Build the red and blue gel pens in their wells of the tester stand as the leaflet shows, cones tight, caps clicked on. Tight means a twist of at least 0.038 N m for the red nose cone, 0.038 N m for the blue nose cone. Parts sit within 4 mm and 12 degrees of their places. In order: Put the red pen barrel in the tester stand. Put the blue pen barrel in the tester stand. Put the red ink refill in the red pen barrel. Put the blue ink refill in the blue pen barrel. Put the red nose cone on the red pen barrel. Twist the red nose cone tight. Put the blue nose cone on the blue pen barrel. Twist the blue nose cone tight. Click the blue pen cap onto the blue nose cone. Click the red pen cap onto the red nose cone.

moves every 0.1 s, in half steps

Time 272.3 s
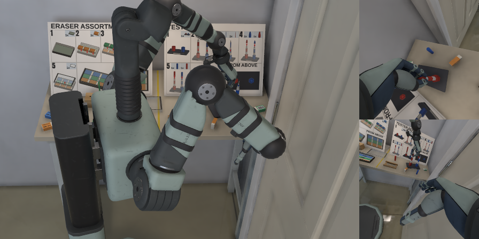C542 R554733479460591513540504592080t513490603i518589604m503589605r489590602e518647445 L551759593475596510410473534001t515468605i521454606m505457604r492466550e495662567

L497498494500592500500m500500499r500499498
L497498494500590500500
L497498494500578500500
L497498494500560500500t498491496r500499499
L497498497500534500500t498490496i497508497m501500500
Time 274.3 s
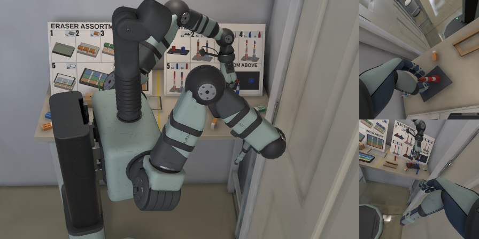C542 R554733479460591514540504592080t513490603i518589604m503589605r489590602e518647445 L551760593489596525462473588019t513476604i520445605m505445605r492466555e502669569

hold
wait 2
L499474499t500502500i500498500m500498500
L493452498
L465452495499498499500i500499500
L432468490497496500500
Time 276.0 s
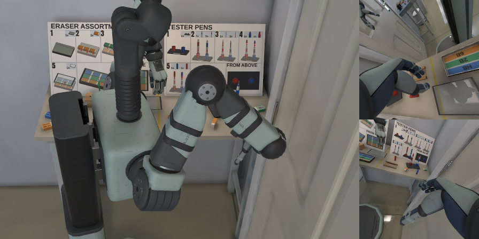C542 R554733479460591514540504592080t513490603i518589604m503589605r489590602e518647445 L482759587488599509450487585022t513478604i520443605m505443605r492466555e480654566

L373518486492492500500e474516533
L371520491492494500500e484532546
L370518492493494501500e481540552
L369514491493494501500e461536552
L370514489492492500500e454548559
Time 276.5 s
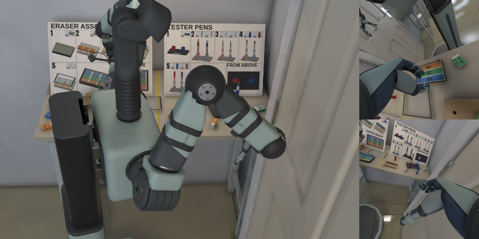C542 R554733479460591514540504592080t513490603i518589604m503589605r489590602e518647445 L447764584489599500444493582022t513478604i520443605m505443605r492466555e472662578

L371514493492492500500e447558560
L374516496493494501500e440566555
L378516495493494501500e433572551
L394516494493494501500e429564535
L415520493494496500500e430550520
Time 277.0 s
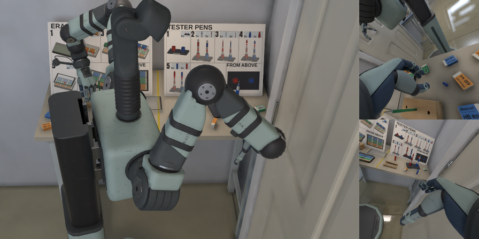C542 R554733479460591513540504592080t513490603i518589604m503589605r489590602e518647445 L416769583489599492439500579022t513478604i520443605m505443605r492466555e455679592

L444532493497498500500e452548516
L469542494e473550518
L487536496e487538512
L497524497
L499512499
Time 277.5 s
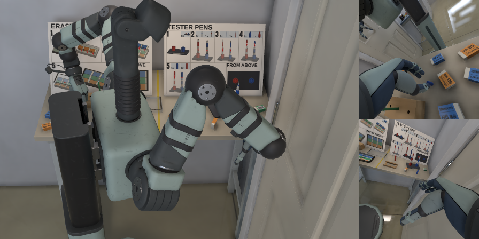C542 R554733479460591513540504591080t513490603i518589604m503589605r489590602e518648445 L410777582489599491438500579022t513478604i520443605m505443605r492466555e447689595

hold
L500500497500498500500
hold
hold
hold
L497498497
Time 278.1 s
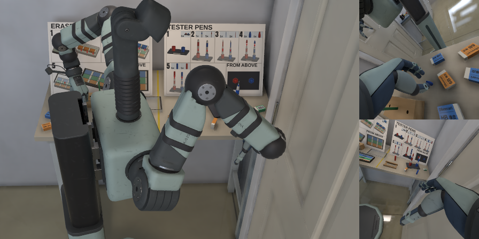C542 R554733479460591514540504592080t513490603i518589604m503589605r489590602e518648445 L410778582489599491438500578022t513478604i520443605m505443605r492466555e447690595

hold
hold
hold
L503516500
L504532501
L503536500e501530510
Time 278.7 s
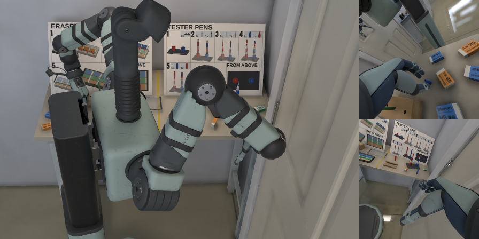C542 R554733479460591514540504591080t513490603i518589604m503589605r489590602e518648445 L410781582489599491438500578022t513478604i520443605m505443605r492466555e446691596

L500532500e501530510
L499526499
L499518496501500501500
L499510496
hold
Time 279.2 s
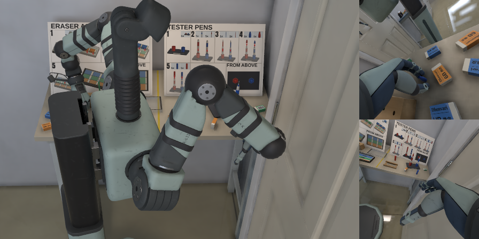C542 R554733479460591514540504592080t513490603i518589604m503589605r489590602e518647445 L410787582489599491438500578022t513478604i520443605m505444605r492466555e446696597

hold
hold
L499500499t500498500i500502500m500500501
Lt500495500i500505500m500504501
Li500505500
Lt500496500i500505500m500504500
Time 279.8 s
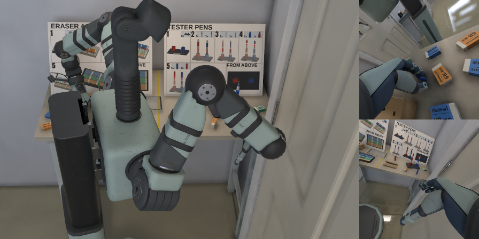C542 R554733479460591514540504592080t513490603i518589604m503589605r489590602e518647445 L411787582489599491438500578014t513474604i520448605m505447605r492466555e446696597

Lt500496500i500506500m500505500
Li500506500m500505500
Lt500496500i500506499m500504500
Lt500496500i500505499m500504500
Lt500501500i500501500m500504501
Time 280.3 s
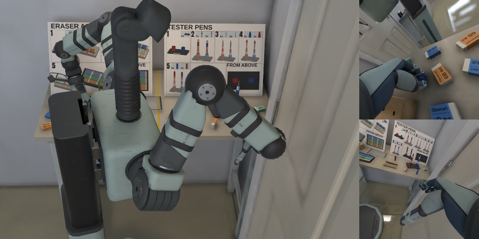C542 R554733479460591514540504592080t513490603i518589604m503589605r489590602e518647445 L410787582488599491438500578005t512471605i521454606m505453605r492466555e446696597

Lm500502501
Lt501494498i499503499m500499500
Lt501489497i499505498m500500499r500500497
hold
L499496499t501492498m500502499
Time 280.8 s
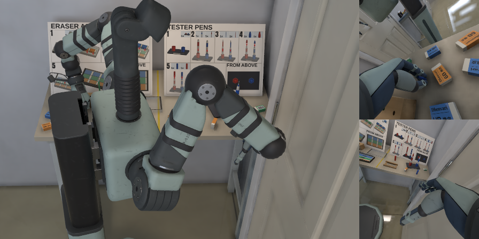C542 R554733479460591514540504592080t513490603i518589604m503589605r489590602e518647445 L410787582488599492438499578003t512469604i521455605m505453605r492466553e446696597

L504478499r500500498
L516454496500498500500t501494498r500500498
L548442498500490500500r500500498
L581442500501484499500
L602440505501480499500r500499498
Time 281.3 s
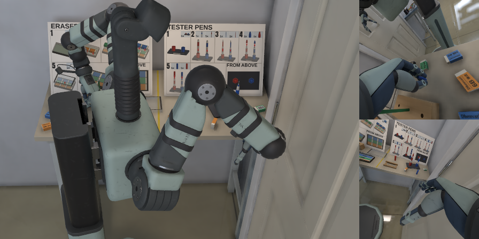C542 R554733479460591514540504591080t513490603i518589604m503589605r489590602e518647445 L423775583489599491432499573003t512469604i521455605m506453605r492466550e454686595

L612438509501478499500
L614440512501478499500
L613442513500478497500e543426450
L613440511500478497500
L612438506501478499500
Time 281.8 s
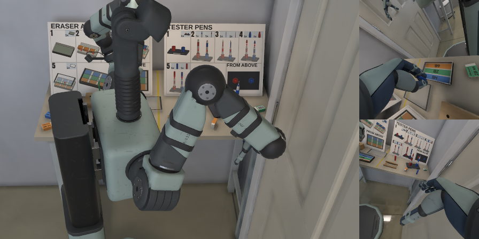C542 R554733479460591513540504592080t513490603i518589604m503589605r489590602e518647445 L454759586492599490418499558003t512469604i521455605m506453605r492465549e468666583

L612438506501478499500
L612440509501478499500
L609444509501478499500
L610452510503478497500m499504498
L616462511501476496500
